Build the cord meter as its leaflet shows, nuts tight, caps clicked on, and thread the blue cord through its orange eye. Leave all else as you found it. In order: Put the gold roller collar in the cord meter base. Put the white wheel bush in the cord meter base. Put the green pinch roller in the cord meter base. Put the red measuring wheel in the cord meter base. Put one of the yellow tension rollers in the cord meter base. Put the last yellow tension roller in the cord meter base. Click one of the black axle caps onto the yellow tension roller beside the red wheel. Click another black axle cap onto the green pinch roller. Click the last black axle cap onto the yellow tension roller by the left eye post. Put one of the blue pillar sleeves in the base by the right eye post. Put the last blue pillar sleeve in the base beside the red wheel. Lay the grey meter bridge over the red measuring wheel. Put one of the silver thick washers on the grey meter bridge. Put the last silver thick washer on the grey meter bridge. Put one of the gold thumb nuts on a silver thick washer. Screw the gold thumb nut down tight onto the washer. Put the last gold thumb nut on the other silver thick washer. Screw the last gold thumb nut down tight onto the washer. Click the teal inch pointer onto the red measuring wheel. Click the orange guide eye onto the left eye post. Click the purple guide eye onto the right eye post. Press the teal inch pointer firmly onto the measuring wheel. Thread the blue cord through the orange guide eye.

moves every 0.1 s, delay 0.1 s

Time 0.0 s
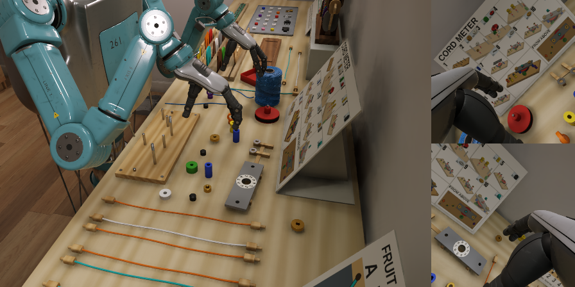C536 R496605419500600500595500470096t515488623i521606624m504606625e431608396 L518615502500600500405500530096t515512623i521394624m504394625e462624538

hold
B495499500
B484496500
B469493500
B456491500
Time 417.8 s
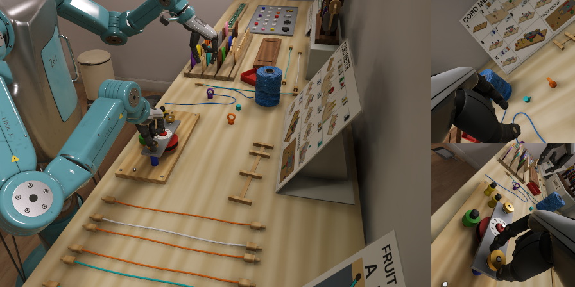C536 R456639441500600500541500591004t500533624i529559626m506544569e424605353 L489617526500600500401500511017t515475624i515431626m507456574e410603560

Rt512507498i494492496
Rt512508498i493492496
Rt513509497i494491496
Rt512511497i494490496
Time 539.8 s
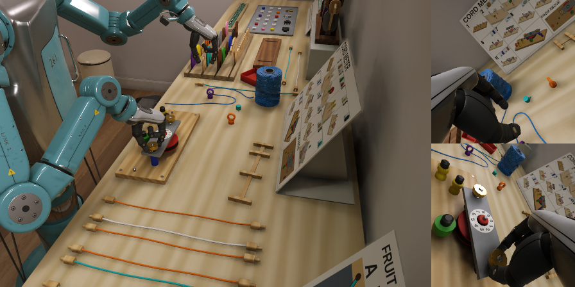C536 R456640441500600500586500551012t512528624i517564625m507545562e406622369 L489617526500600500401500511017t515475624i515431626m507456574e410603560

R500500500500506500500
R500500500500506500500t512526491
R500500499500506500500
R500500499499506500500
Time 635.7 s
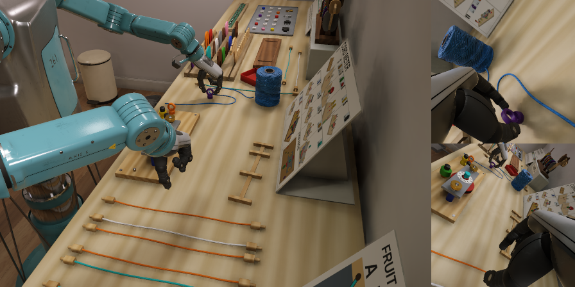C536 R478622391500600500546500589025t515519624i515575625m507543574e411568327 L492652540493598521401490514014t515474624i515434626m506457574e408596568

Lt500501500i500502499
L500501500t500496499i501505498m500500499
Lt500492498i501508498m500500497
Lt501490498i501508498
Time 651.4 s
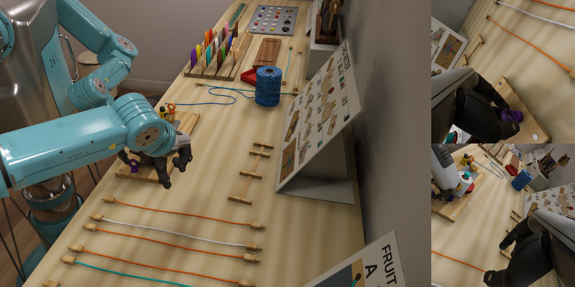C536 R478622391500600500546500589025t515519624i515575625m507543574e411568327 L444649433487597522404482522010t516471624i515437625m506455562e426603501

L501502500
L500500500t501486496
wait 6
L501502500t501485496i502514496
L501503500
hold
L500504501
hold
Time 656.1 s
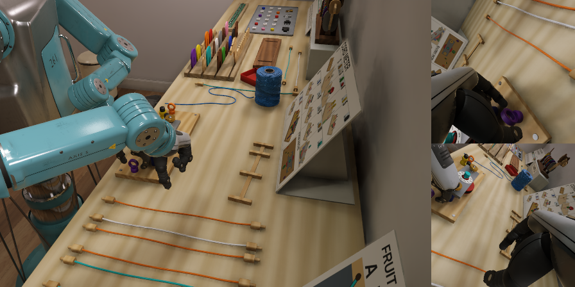C536 R478622391500600500546500589025t515519624i515575625m507543574e411568327 L444649433487597522404482522023t515480624i515427626m506457569e426603502

hold
L500499500m500500502
L500498500
Lm500500501
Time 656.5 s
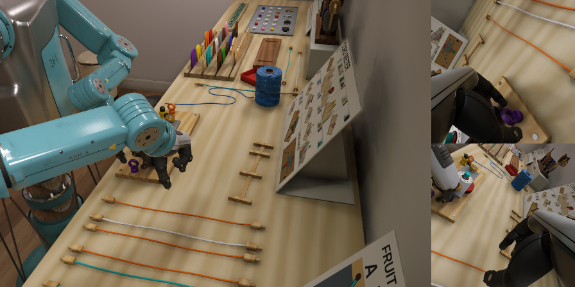C536 R478622391500600500546500589025t515519624i515575625m507543574e411568327 L444649433487597522404482522024t515480624i515426626m506457573e426603502

hold
hold
L500495500
L500489500
L500483500
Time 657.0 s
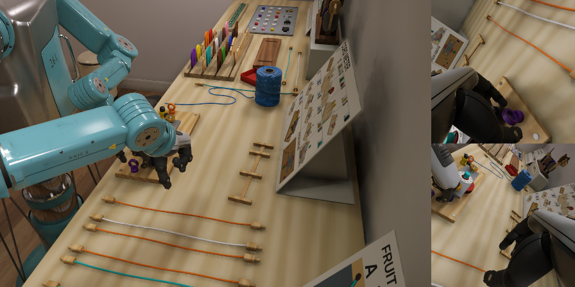C536 R478622391500600500546500589025t515519624i515575625m507543574e411568327 L444648433487597522404482522024t515480624i515426626m506457574e426603501

L500480500t500499500i500501500
L501477501
L503475504499500499500t500498500i500503500e512486504
L507477510497500499500t500497500i500504499e517482514
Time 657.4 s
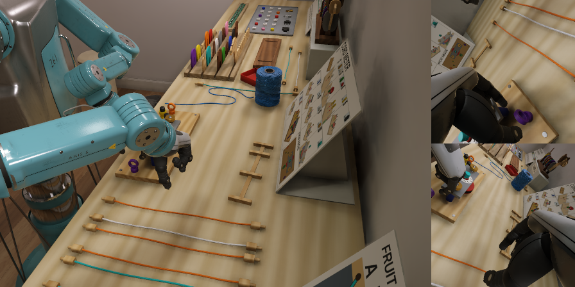C536 R478622391500600500546500589025t515519624i515575625m507543574e411568327 L444639434487597522404483522023t515480624i515427626m506457574e428600501

L511481517496499498500t500493499i501508498m500500498e517482522
L513485520495499498500t500499500i500502500m500499500e515484527
L513488521495499497500t500497500i500504500m500500499e513484530
L514494522495499497500t499502501i499497501m500500501e510486532
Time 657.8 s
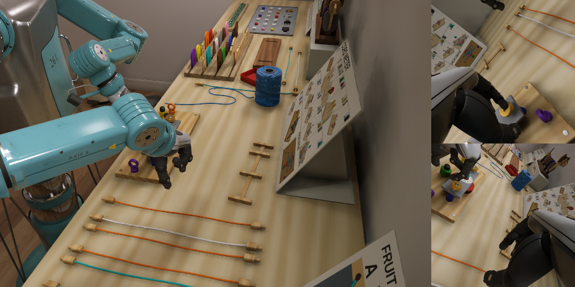C536 R478622391500600500546500589025t515519624i515575625m507543574e411568327 L448631439490598516403487522016t516475624i516433625m506457573e434593509

L514500523495500497500e505492534
L514502524495500497500t500502500e500499535
L514502525495499497500e497501535
L514503525494499497500i500499500
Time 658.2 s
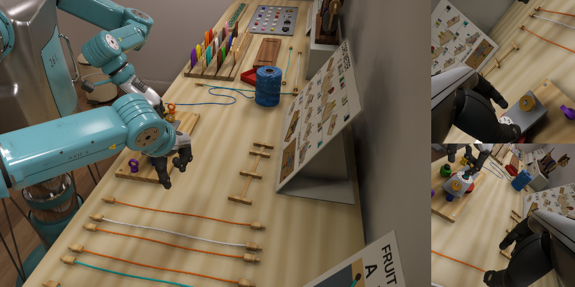C536 R478622391500600500546500589025t515519624i515575625m507543574e411568327 L454630449495600509403493522019t515477625i515430626m506457574e436589523

L514504524495500497500
L511507519496500498500
L508510513
L504510506
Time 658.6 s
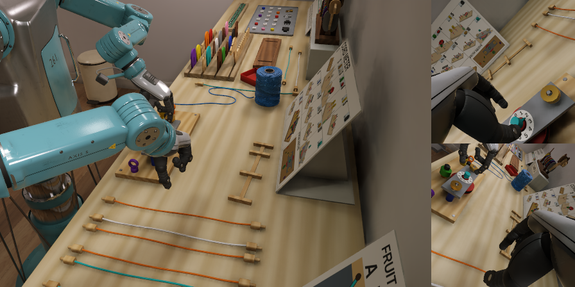C536 R478622391500600500546500589025t515519624i515575625m507543574e411568327 L460632459499600501402499522019t515477624i515429626m506457574e433590537

L501509502
hold
L500502501
hold
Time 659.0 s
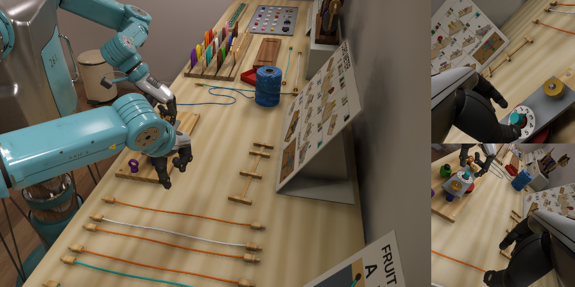C536 R478622391500600500546500589025t515519624i515575625m507543574e411568327 L461635460499600501402499522019t515477624i515429626m506457574e432592539

hold
L500501499t500498500i500503500
L500502499t500496499i500504499
L501504499t500498500i500502500
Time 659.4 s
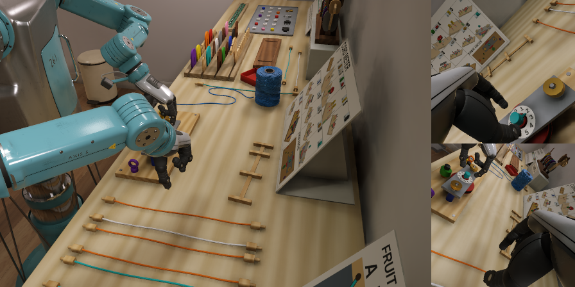C536 R478622391500600500546500589025t515519624i515575625m507543574e411568327 L461635460499600501402499522018t515476624i515431626m506457574e432592539

L501506499t500497500i500503500
L500506498t500502500i500499500
L500505499t500501500
L501504499t500501500i500499500
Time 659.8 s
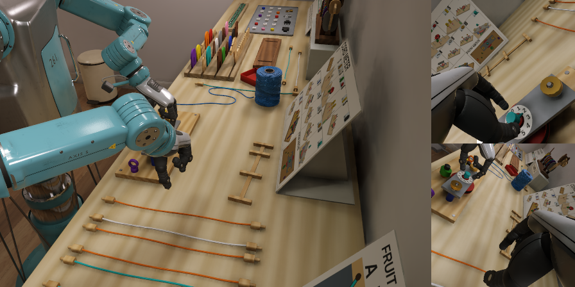C536 R478622391500600500546500589025t515519624i515575625m507543574e411568327 L461638460499600501402499522015t515475624i515432625m506457574e431593538

L501504500
L500504500
hold
hold
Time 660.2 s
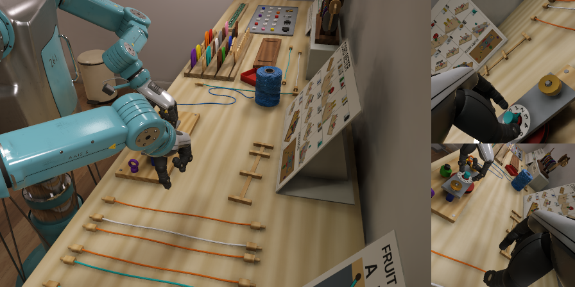C536 R478622391500600500546500589025t515519624i515575625m507543574e411568327 L461639460499600501402499522016t515475624i515432625m506457574e431593538

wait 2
L499501501t500498500i500502500
Lt500496500i500505500
hold
Lt500496500i500505500
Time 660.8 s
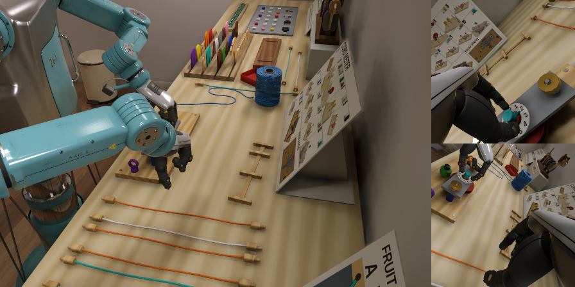C536 R478622391500600500546500589025t515519624i515575625m507543574e411568327 L461640460499600501402499522012t515473624i515435625m506457574e431594538

Lt500497500i500505500
Lt499497500i500505500
Lt499502500i500505500
Lt500499500i500502499
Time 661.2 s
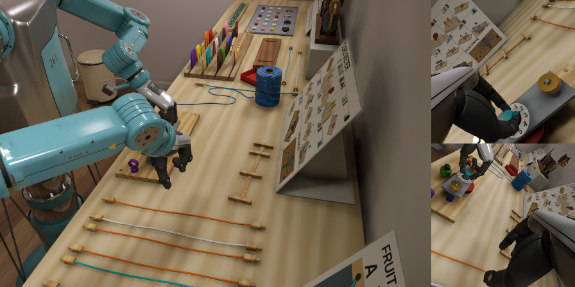C536 R478622391500600500546500589025t515519624i515575625m507543574e411568327 L461640460499600501402499522007t515470624i515439626m506457574e431594538

Lt501494499i501506498m500500499
Lt501488497i501509497m500500497
Lt501488497i501510497
Lt501488497i502511497m500500497
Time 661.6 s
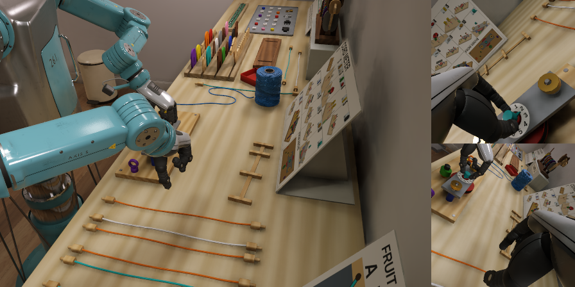C536 R478622391500600500546500589025t515519624i515575625m507543574e411568327 L461640460499600501402499522006t515469624i516441625m506456572e431594538

Li502511496m500500497
Lm500500497
Lt501490497i501509497m500500497
Lt501494498i501505498m500500497
Lt501495499i501504499m500500497
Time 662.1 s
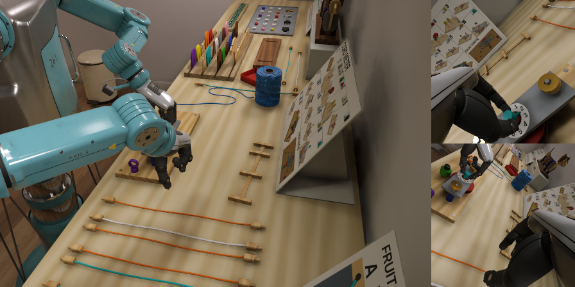C536 R478622391500600500546500589025t515519624i515575625m507543574e411568327 L461640460499600501402499522005t515469624i516442625m507456568e431594538

hold
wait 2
L500502500i500506498
L500504500
L500505500t501494498
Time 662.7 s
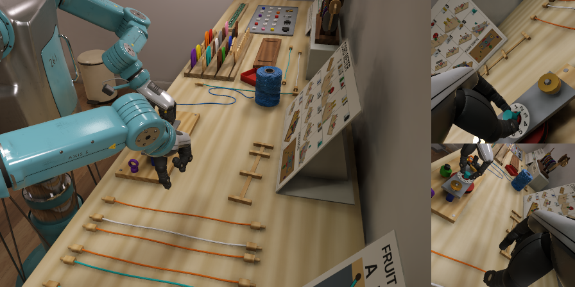C536 R478622391500600500546500589025t515519624i515575625m507543574e411568327 L461640460499600501402499522006t516470624i516441625m507456565e431594538

Lt501492498i501506498
L500504500500500500500t501491498i501507498m500499499
L500503500t501490497i501509497m500499498
Lt501488497i501510497
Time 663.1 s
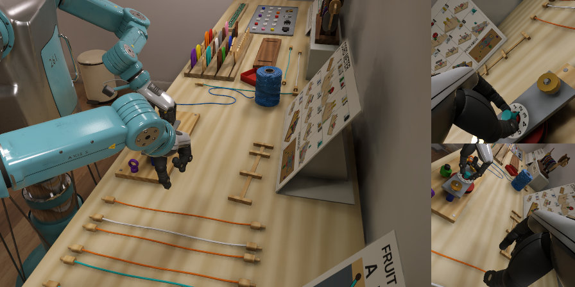C536 R478622391500600500546500589025t515519624i515575625m507543574e411568327 L461640460500600501402500522006t515469624i516441625m507456565e431594538

Lt502487497i502511497
Lt502487496i502512496m500500499
hold
L500500500i502511496
L500501501t502488497
hold
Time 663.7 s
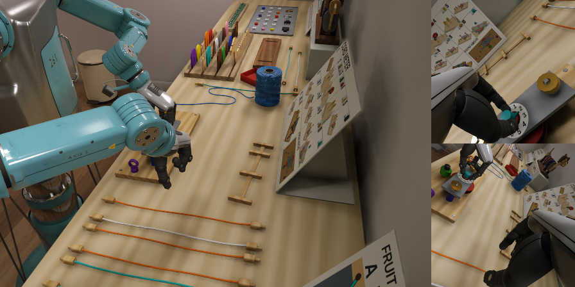C536 R478622391500600500546500589025t515519624i515575625m507543574e411568327 L461640460500600501402499522005t515469624i516442625m507455563e431594538

L500500500t502490497i501509497
L500499500t502488497i501510497
L501498500
Lt501492498i501507498
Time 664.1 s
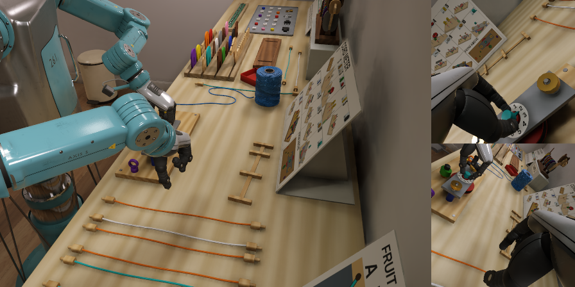C536 R478622391500600500546500589025t515519624i515575625m507543574e411568327 L461640460499600501402499522005t516469624i516442625m507455563e431594538

L500498500t500496499i500504499
L500498500m500500502
L500498500
L500498500
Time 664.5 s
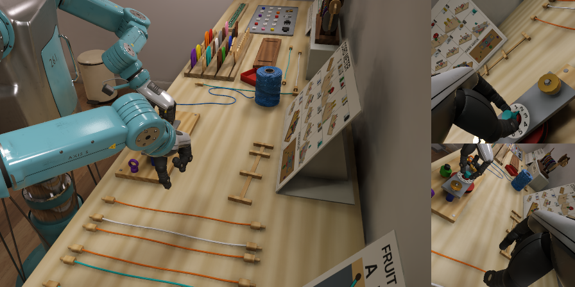C536 R478622391500600500546500589025t515519624i515575625m507543574e411567327 L461639460500600501402499522006t516469624i516441626m507455563e431594538

hold
L500499500
hold
Li501505498m500501501
hold
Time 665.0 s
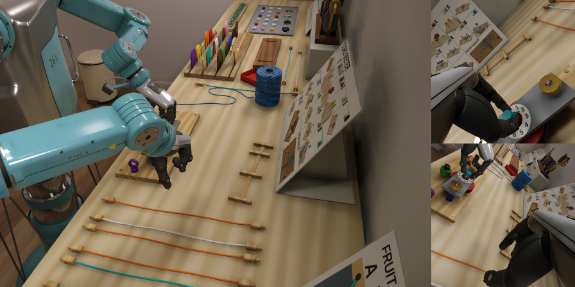C536 R478622391500600500546500589025t515519624i515575625m507543574e411567327 L461639460500600501402499522006t516469624i516441626m507455565e431594538

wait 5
L500499500
hold
L500499500
L500499500
